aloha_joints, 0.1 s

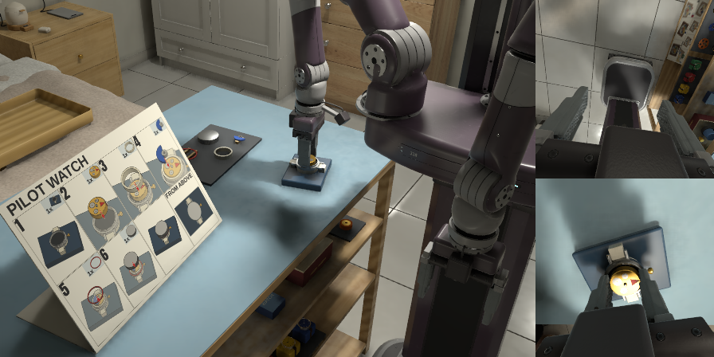R joints 110 41 25 126 0 -12 -31, -24 -416 57, 0 0 -100, -98 -19 0, 38. L joints -23 22 30 114 0 14 23, 342 69 141, 0 0 -100, 0 -100 0, 94. Torso joints 819. Base. Camera 1075 197 827, -69 -46 -56, -55 83 0
[-0.396, 0.385, 0.531, 1.981, 0.002, 0.245, 0.394, 1.00, 1.929, 0.718, 0.443, 2.193, -0.006, -0.216, -0.540, 0.40, 0.819, 0.000, 0.000, 0.000]

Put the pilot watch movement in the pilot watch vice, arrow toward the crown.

[-0.397, 0.386, 0.531, 1.981, 0.001, 0.245, 0.396, 1.00, 1.927, 0.724, 0.444, 2.188, 0.006, -0.216, -0.550, 0.30, 0.819, 0.000, 0.000, 0.000]
